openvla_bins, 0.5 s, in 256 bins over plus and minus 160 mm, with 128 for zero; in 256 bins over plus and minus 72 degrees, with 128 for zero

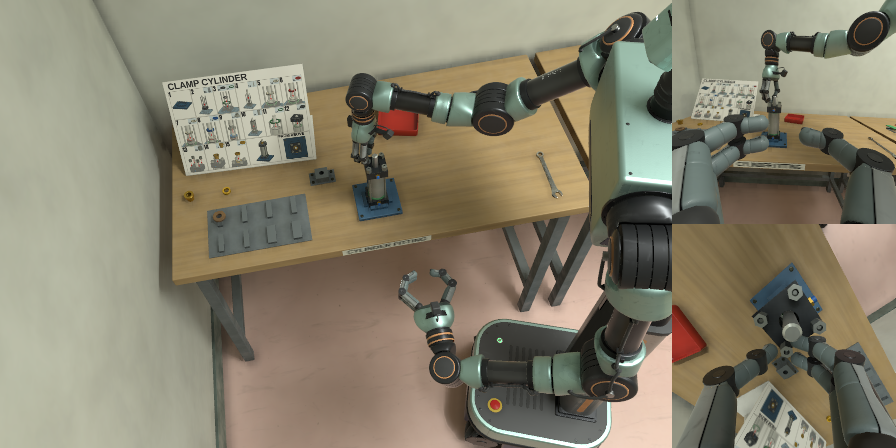R 83 -192 1640, 9 54 83, -44 77 -46, 13, tips 0 -16 146, 12 15 146, -12 15 146. L 202 110 1387, -17 -87 46, 98 -19 1, 29, tips 0 24 129, 12 -23 131, -12 -23 131. Base. Camera 2317, -9 -54 -84

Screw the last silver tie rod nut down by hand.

128 128 128 128 128 128 0 128 132 128 128 123 128 128 122 128 128 128 128 128 128 128 59 128 128 128 128 128 128 128 128 128 128 128 128
